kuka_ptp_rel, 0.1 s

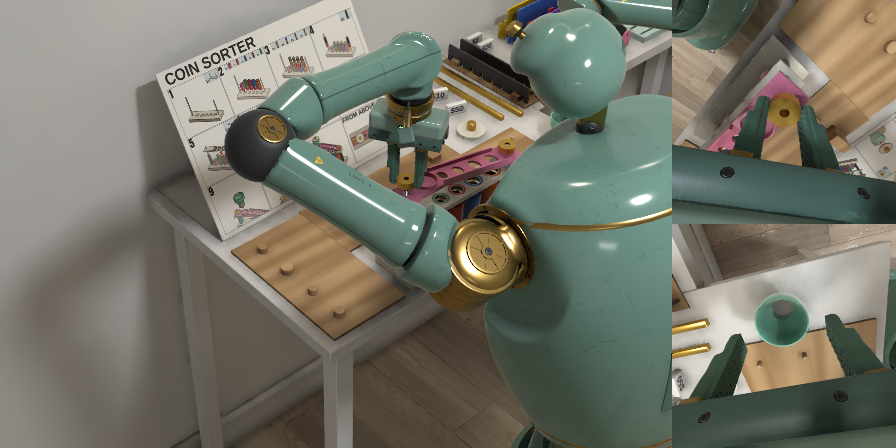R joints 110 77 -87 121 -125 117 95, 442 -359 83, 0 0 -100, -100 0 0, 75. L joints 140 37 -94 128 154 -105 62, 371 117 192, 0 0 -100, 86 50 0, 28. Torso joints 184. Base. Camera -605 1068 1241, 59 -49 -64, -64 -77 0

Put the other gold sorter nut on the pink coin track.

L: GRIP(23.3)
